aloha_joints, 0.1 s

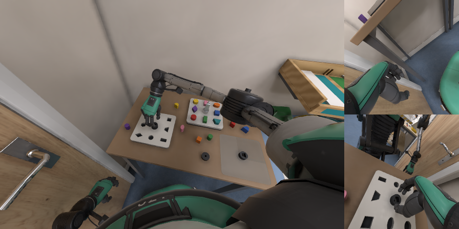R joints 64 21 -68 67 98 -92 -95, 457 -43 871, -1 0 -100, -72 69 0, 34, tips 15 22 125, 24 71 125, 6 72 125, -10 40 66, -22 39 59. L joints -36 32 -7 108 34 -27 -20, 245 238 644, 0 1 -100, -88 47 1, 40, tips 15 -19 125, 21 -74 125, 4 -74 125, -12 -75 122, -27 -77 109. Torso joints 302. Base. Camera 105 -21 1352, 60 -19 -78, -28 -96 2
[-0.634, 0.561, -0.129, 1.889, 0.595, -0.476, -0.355, 0.42, 0.015, -0.019, 0.125, 0.021, -0.074, 0.125, 0.004, -0.074, 0.125, -0.012, -0.075, 0.122, -0.027, -0.077, 0.109, 1.119, 0.365, -1.190, 1.164, 1.704, -1.600, -1.661, 0.36, 0.015, 0.022, 0.125, 0.024, 0.071, 0.125, 0.006, 0.072, 0.125, -0.010, 0.040, 0.066, -0.022, 0.039, 0.059, 0.302, 0.000, 0.000, 0.000]

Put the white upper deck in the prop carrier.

[-0.634, 0.562, -0.129, 1.889, 0.596, -0.475, -0.355, 0.42, 0.015, -0.019, 0.124, 0.021, -0.075, 0.125, 0.004, -0.075, 0.125, -0.012, -0.075, 0.122, -0.027, -0.077, 0.109, 1.115, 0.356, -1.191, 1.157, 1.700, -1.595, -1.667, 0.36, 0.015, 0.022, 0.125, 0.024, 0.071, 0.125, 0.006, 0.072, 0.125, -0.010, 0.040, 0.066, -0.021, 0.040, 0.058, 0.302, 0.000, 0.000, 0.000]
